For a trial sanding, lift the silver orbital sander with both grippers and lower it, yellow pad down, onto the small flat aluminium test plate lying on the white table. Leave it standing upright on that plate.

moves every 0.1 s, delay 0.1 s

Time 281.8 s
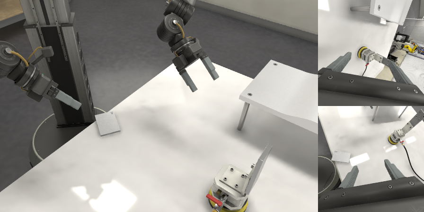C543 R442637399571570508547461421072e337562406 L541645426557561444535421450110e536574519

R516500500509518487496 L505514477514511478500
R516500501509517487500 L504514474515511477500
R515500500509518487495 L503515471515512476500
R515499500509518487500 L501516468516512475500
R514499500508518487496 L501516466517512475500
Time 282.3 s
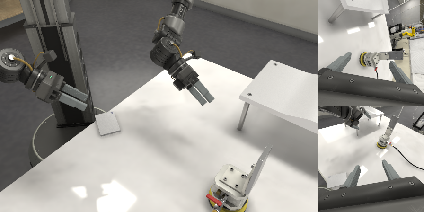C543 R450637398585553493511469405063e332578411 L542653412568550446492432427110e527591504

R514499500508518487500 L499517463518513474500
R514500499509518487496 L498518460518513473500
R514500499508517487500 L496517459516513473500
R513500499508517488497 L495516459515511474500
R511500500507515489500 L494515462513509476500
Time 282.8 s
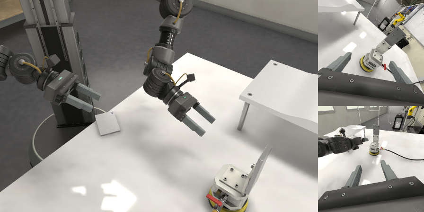C543 R457637398589536473476485404052e334595420 L541662392575533443451470418110e513602481

R510499500506514489500 L494513465511508478500
R508500500505512491500 L495511472508506482500
R506500500505510493497 L496509478506504486500
R505499500503507495500 L497507486505503491500
R503500500502504497500 L498504491503502495500
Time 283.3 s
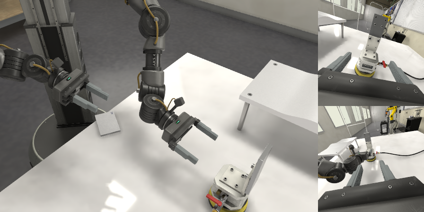C543 R461637398587527458457499410049e339604429 L538667377577518439438498422110e495609466

R501500500 L500502497
L499502499500500499500
L501500501
hold
hold
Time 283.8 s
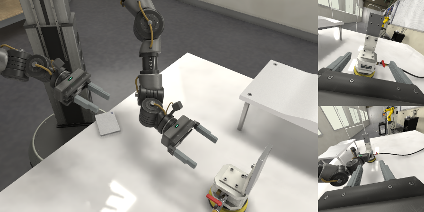C543 R461637398587526457456500410049e339604430 L538667376577517439438500422110e493610465

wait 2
R500499500
Re500503499 Le507499500
Re499505497 Le511501501
Re498507496 Le512503502
Re498507495 Le512504502
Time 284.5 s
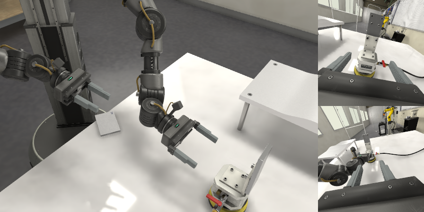C543 R462637398587526457456500410049e339606429 L538667377577517439438500422110e496610466

Re498509495 Le513505503
Re497510494 Le514507503
Re497511493 L500499500e515508503
Re498512492 Le516508502
Re498513492 Le516509502
